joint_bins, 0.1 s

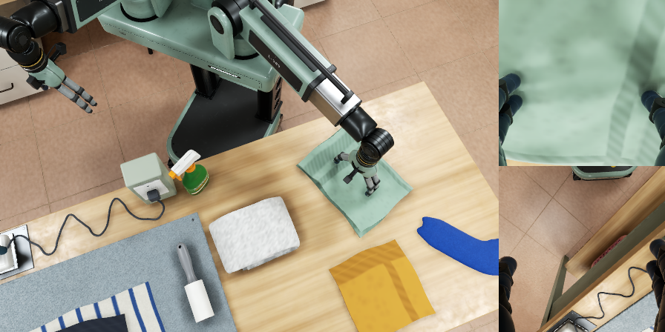R joints 0 113 3 0 -113 -90, 440 -170 1136, 0 0 -100, 0 100 0, 126, tips 0 -75 146, 12 74 147, -12 74 147. L joints 67 82 81 0 -81 1, 247 627 901, 1 0 -100, -38 -93 -1, 119, tips 0 69 145, 12 -67 147, -12 -68 147. Torso joints 707. Camera 700 507 2008, -30 -16 -94, -41 91 -2

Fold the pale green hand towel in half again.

128 128 128 128 128 128 255 128 128 128 128 128 128 128 128 128 129 128 130 129 127 137 236 128 128 128 128 128 128 128 129 129 128
